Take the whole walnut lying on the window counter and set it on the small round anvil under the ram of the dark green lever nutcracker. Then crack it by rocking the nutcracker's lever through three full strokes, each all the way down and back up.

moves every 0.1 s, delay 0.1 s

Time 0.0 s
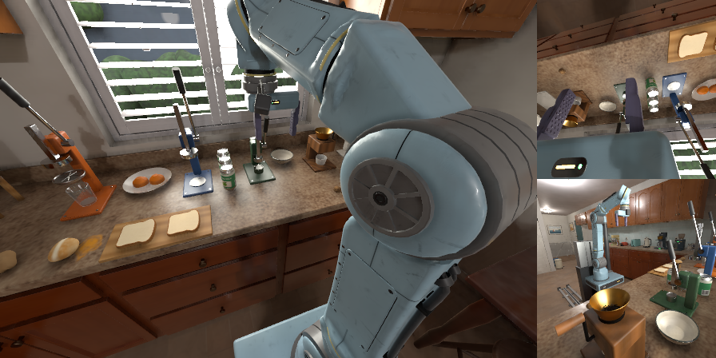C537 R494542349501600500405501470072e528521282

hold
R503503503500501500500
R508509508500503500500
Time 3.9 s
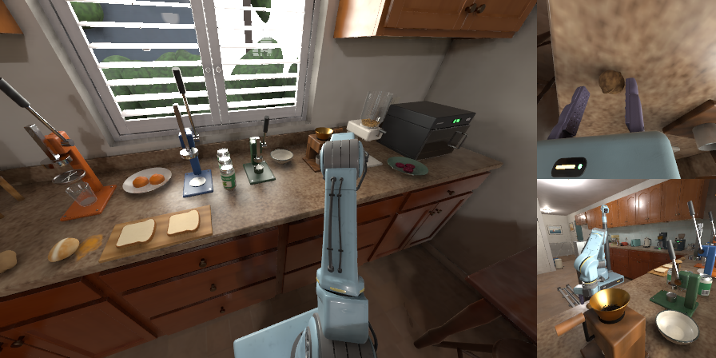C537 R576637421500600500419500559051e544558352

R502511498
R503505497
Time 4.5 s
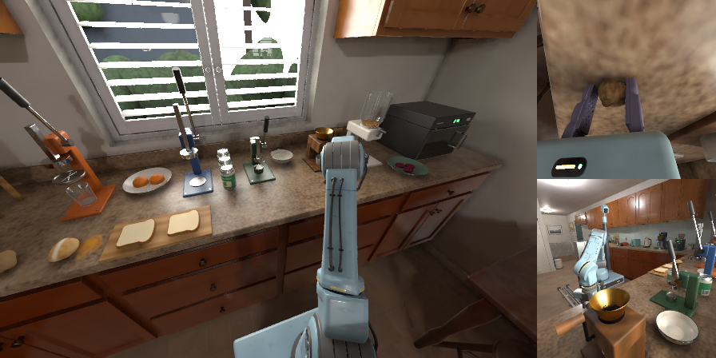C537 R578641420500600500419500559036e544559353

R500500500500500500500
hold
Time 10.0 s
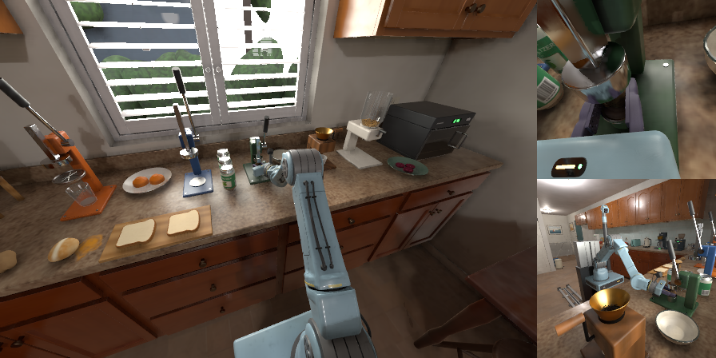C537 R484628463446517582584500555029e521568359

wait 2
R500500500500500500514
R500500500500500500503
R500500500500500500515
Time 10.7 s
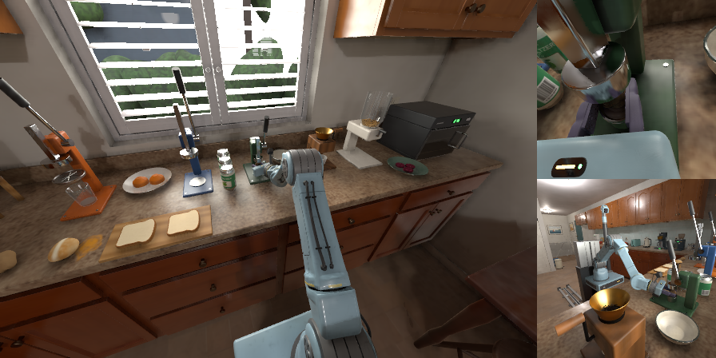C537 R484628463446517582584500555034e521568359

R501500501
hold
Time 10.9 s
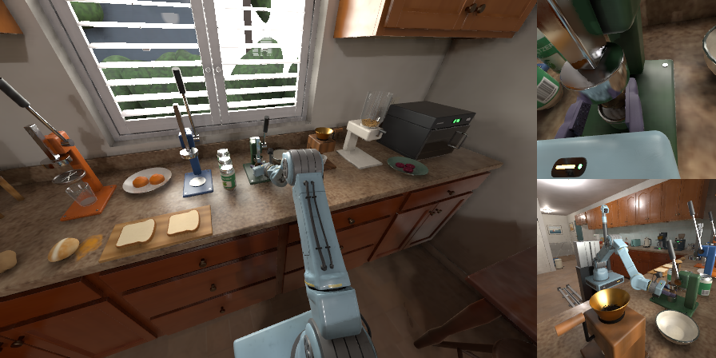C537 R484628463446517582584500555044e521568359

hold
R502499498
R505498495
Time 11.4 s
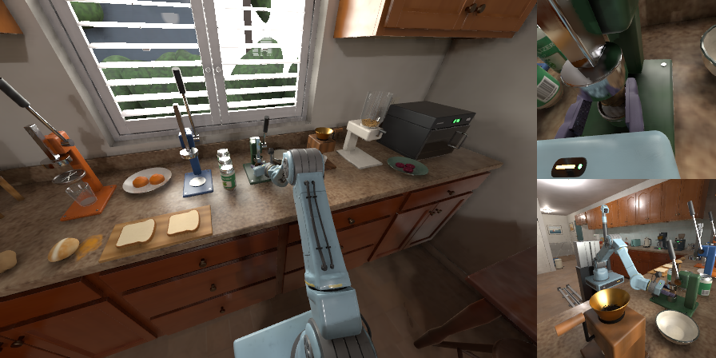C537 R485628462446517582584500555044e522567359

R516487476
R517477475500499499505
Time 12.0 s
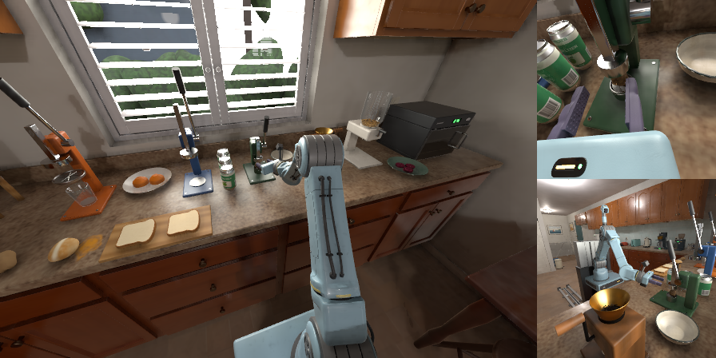C537 R495613449444517581582497557051e528552347

R513443509505485488500
R512444511506485488500
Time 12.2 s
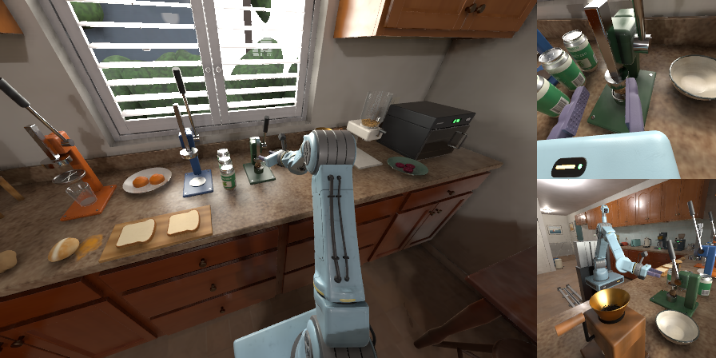C537 R498602450438519576575489565051e532548343

R511443511506485488500
R510447510505486488500
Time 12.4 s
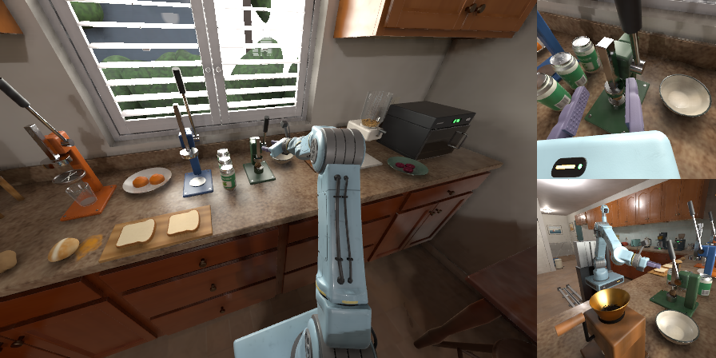C537 R501589452432522569566479572051e535547342

R506454511505487489500
R500464513504489491500
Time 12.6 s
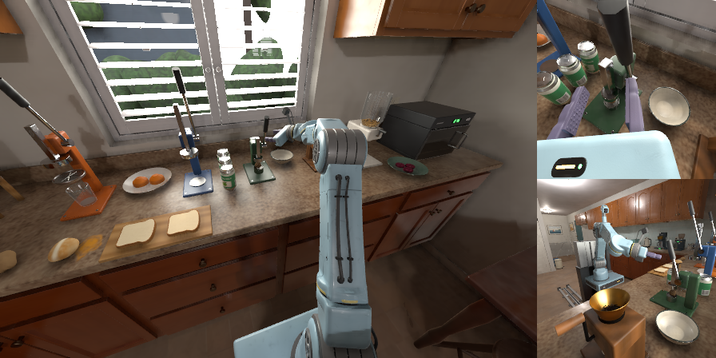C537 R503577454427526563556471577051e536548343

R489483516503493494500
R479498517502497497495
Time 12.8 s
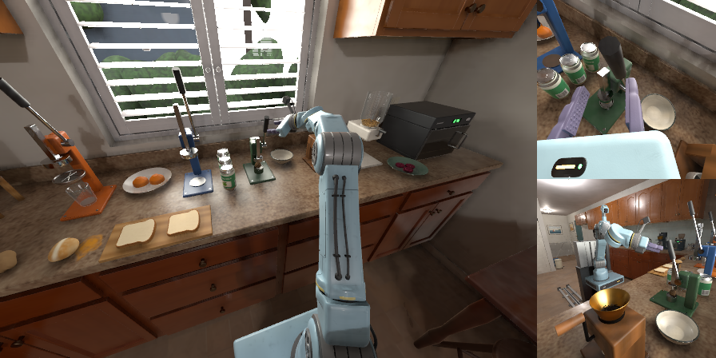C537 R504569457424530558547465581051e536552347

R475508516
R477509513500500500489
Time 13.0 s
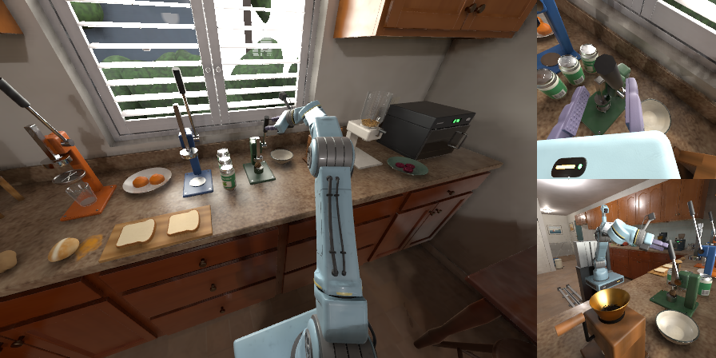C537 R500569460423531556544463582051e534556351

R482507508
R489505504500500500479
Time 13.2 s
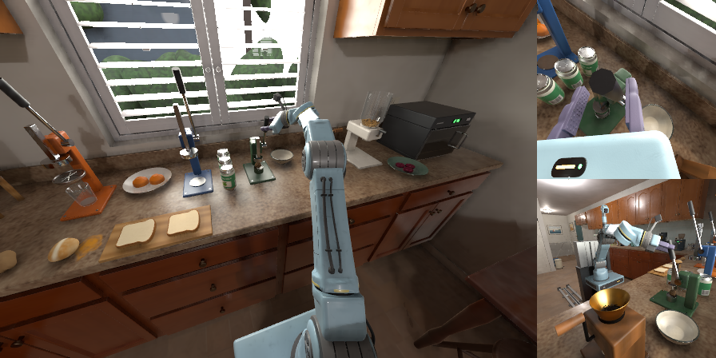C537 R495570463423531556544463582051e532560354

R495502501
hold
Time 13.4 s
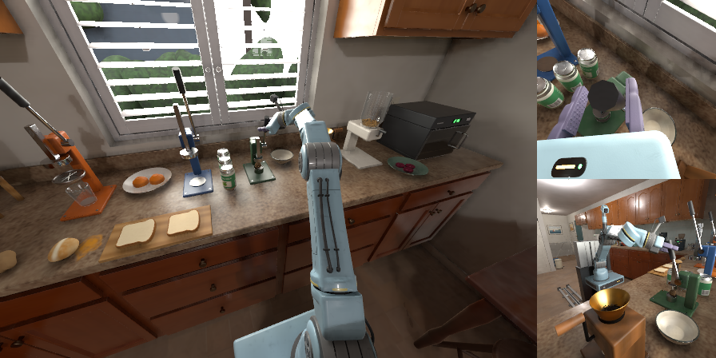C537 R492571464423531556544463582049e530561355

R500501500
hold
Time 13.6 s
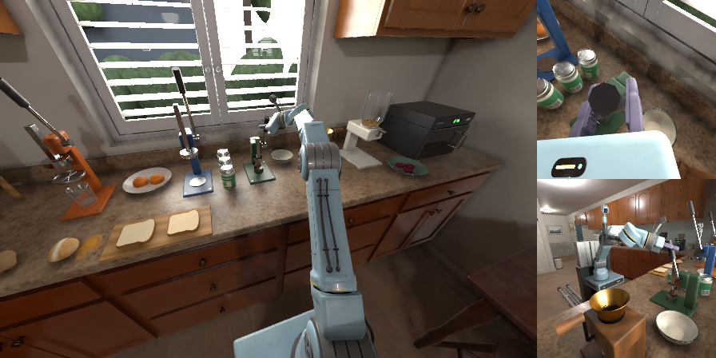C537 R492572465423531556544463582030e530561355

hold
R501502494504498498500
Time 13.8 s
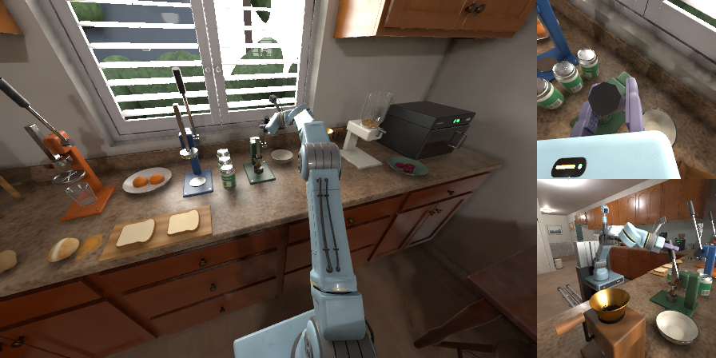C537 R492572465423531556544463582030e530561355

R502504488508497495500
R503506483512495492500
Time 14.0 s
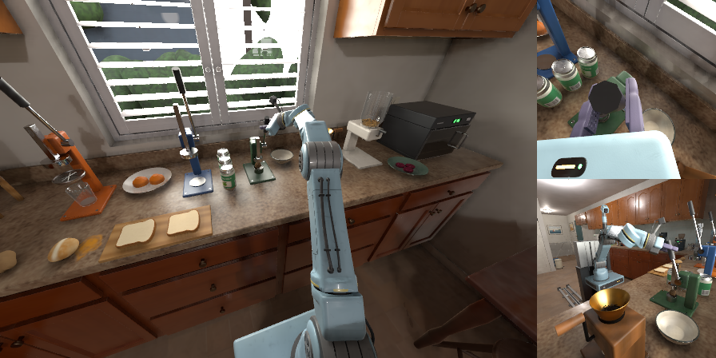C537 R492573463423531556542459581030e531560354

R503508480515494489500
R503513476519493486500
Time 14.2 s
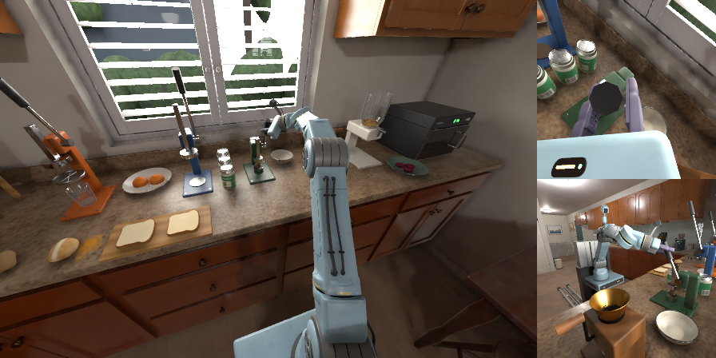C537 R493574459423530556536448578030e532556351

R503517472522491483500
R503523472524490481500e519483481
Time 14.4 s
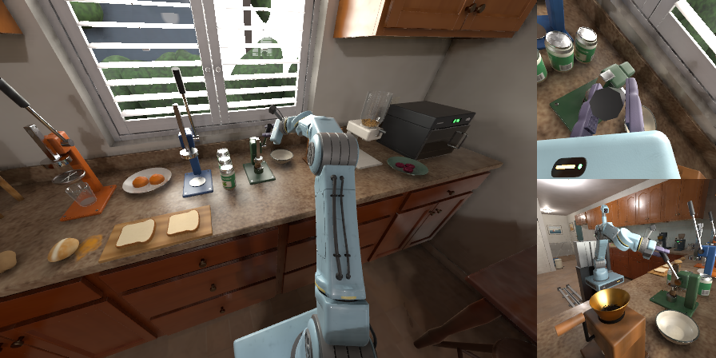C537 R494577454423531556525433570030e534551346

R502528473526489480500e529489485
R501532477526490481500e532496491
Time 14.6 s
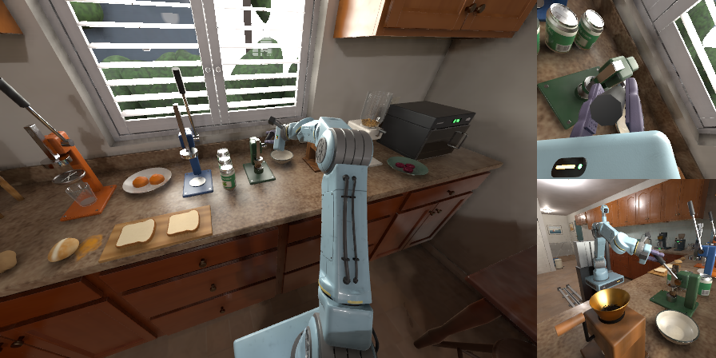C537 R495582448423531556509419558030e538547342

R501534481526490481500e535503496
R499538485526489480500e540512503
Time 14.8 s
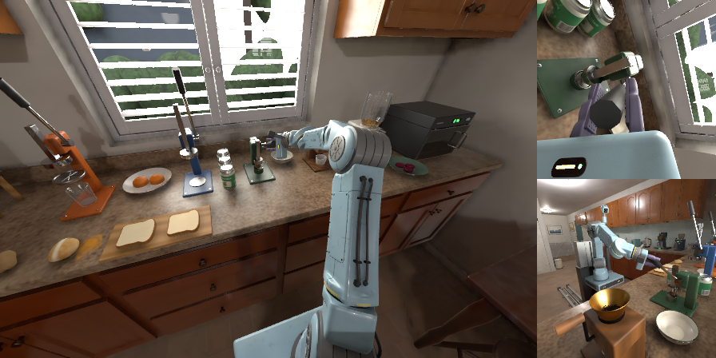C537 R495589443423530556493409540030e545546340

R498540489526489480500e545522509
R497542493525490481500e541528513
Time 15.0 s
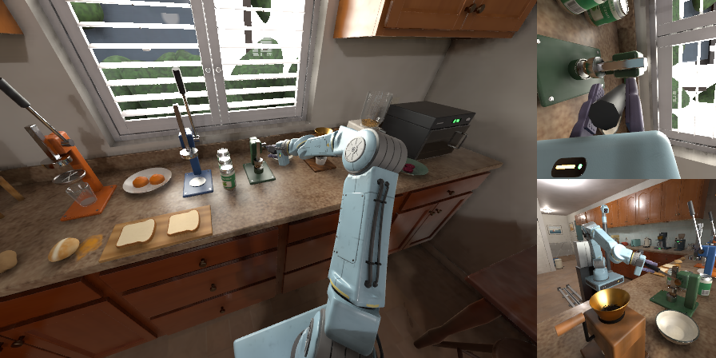C537 R495596440423530556477405519030e554548340

R497540498524491482500e532531515
R497534501521492483500e523528515
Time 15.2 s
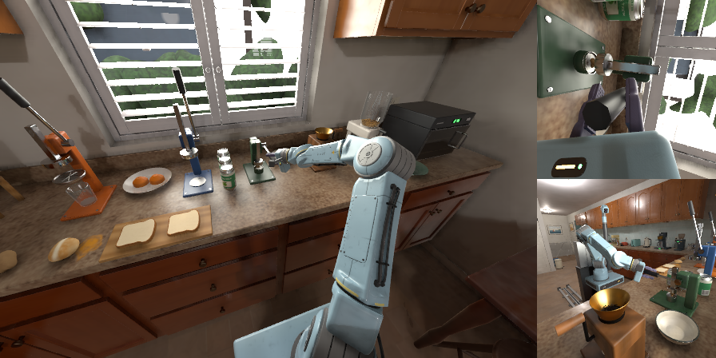C537 R495605439423530556463407499030e563554342

R497529503518493486500
R498522503514494489500
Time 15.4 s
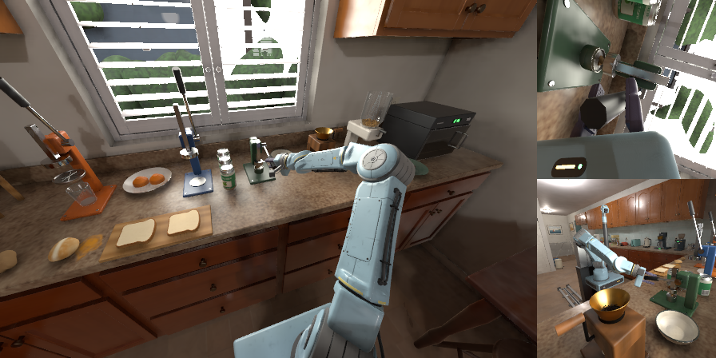C537 R494612439423531556453414483030e569561346

R499518503510496492500
R499510502506498496500
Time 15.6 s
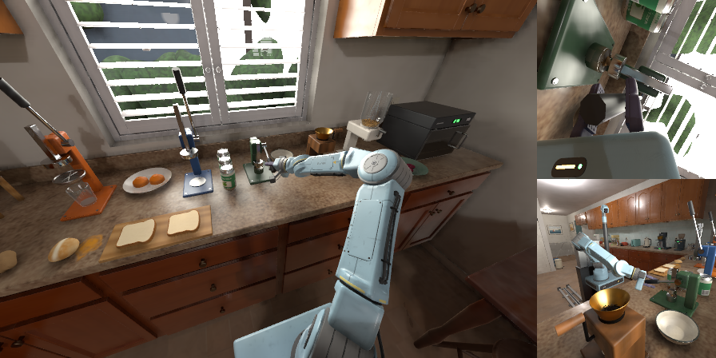C537 R494616440423531556447420472030e572566348

R500504501502499498500
R501498500497501502500
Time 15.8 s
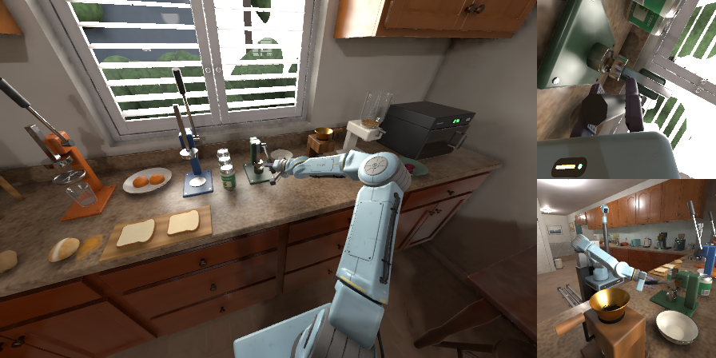C537 R493617440423530556446422468030e573568350

R503491499492503506500
R504480497486505510500
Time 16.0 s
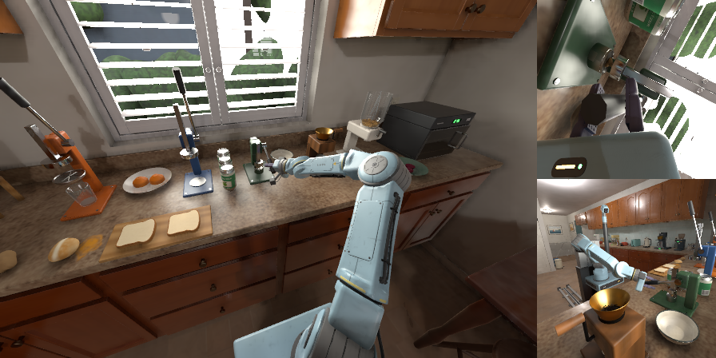C537 R494617440423531556448420472030e573568349

R502471496482507513500
R501464498478509516500
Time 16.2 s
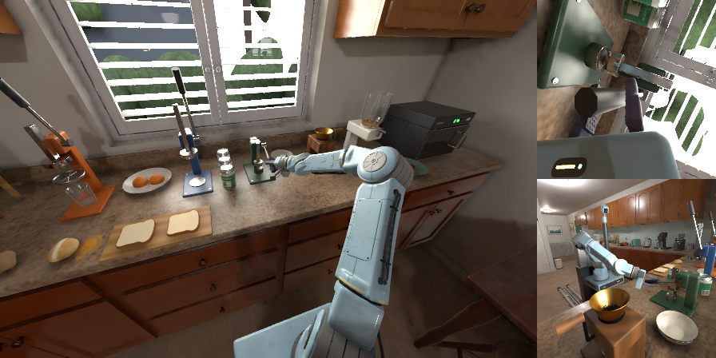C537 R495612439423531556453413484033e570563347

R500460501475510519500
R497458506474511520500e466474488
